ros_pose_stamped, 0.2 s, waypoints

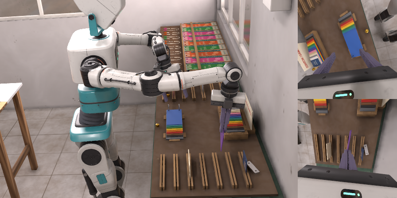R 568 -418 197, -10 6 -99, 97 -19 -11, 2. L 419 -5 147, 25 -16 -95, -90 32 -29, 100. Base. Camera 263 -1727 1039, 1 89 -46, 100 -5 -7
right_pose: {position: {x: 0.5685, y: -0.4179, z: 0.1970}, orientation: {x: -0.772, y: -0.633, z: 0.022, w: 0.054}}
right_gripper: {position: 0.0021}
left_pose: {position: {x: 0.4191, y: -0.0047, z: 0.1470}, orientation: {x: -0.568, y: 0.809, z: -0.139, w: 0.059}}
left_gripper: {position: 0.1001}
base: {forward: 0.0000, left: 0.0000, turn_left: 0.000}

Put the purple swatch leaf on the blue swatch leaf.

right_pose: {position: {x: 0.5500, y: -0.3657, z: 0.1966}, orientation: {x: -0.794, y: -0.597, z: 0.042, w: 0.106}}
right_gripper: {position: 0.0001}
left_pose: {position: {x: 0.4235, y: -0.0087, z: 0.1622}, orientation: {x: -0.518, y: 0.829, z: -0.195, w: 0.082}}
